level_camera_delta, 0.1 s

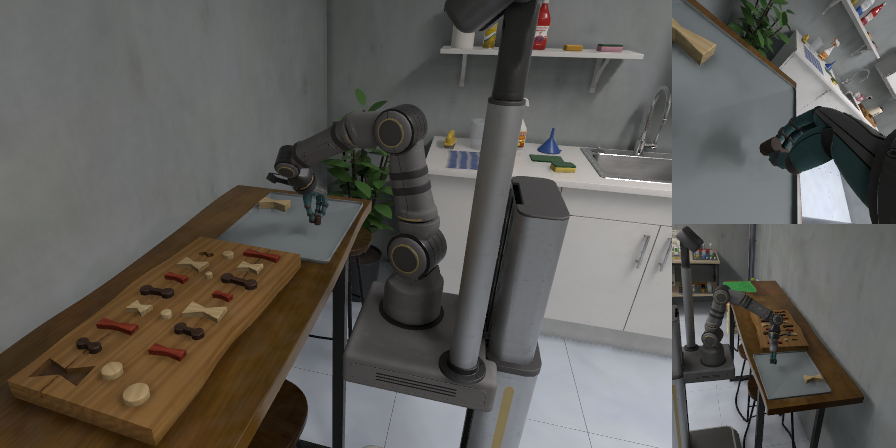R -56 520 1132, -1 100 0, 63 0 78, 10, tips 13 30 104, 20 52 105, 5 52 105. Base. Camera 580, 0 43 90, 100 -1 0

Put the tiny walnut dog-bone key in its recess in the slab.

R454471469501493502490t502513495i499493498m499494497 B500500500
